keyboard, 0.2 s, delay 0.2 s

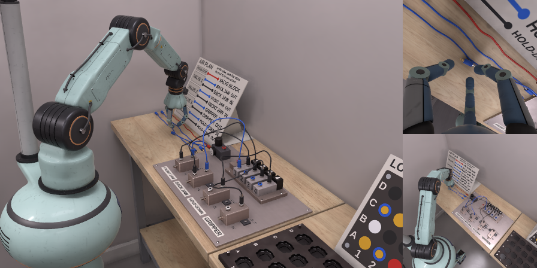R -127 704 1553, -8 99 11, 56 14 -82, 35, tips 0 -41 147, 15 9 146, -15 9 146. Camera 755, -1 44 90, 100 2 0

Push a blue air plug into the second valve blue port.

> d2 f10 s3 q1 x1
